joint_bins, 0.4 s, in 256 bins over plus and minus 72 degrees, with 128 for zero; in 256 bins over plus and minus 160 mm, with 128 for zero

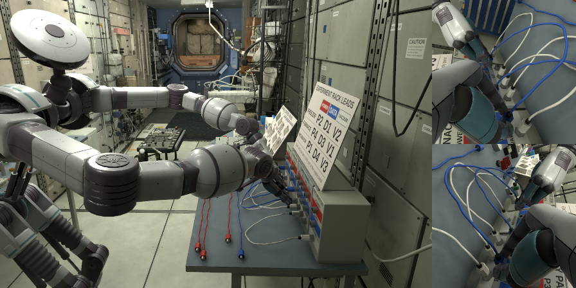R joints 109 35 -90 78 91 -31 -64, 952 -69 119, 64 -1 -77, 2 100 0, 3, tips 25 42 153, 24 75 156, 9 56 79. L joints 115 39 -99 79 103 -27 -71, 950 126 118, 64 2 -77, -3 100 0, 4, tips 21 -41 153, 24 -74 155, 9 -56 79. Torso joints 425. Base. Camera 746 -1047 653, -5 95 -32, 100 5 -1

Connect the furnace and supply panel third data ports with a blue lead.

126 126 130 124 133 127 119 0 126 122 131 127 133 130 128 128 128 125 126 132 123 133 125 120 0 129 129 128 128 127 128 128 128 128 128 128 128 128
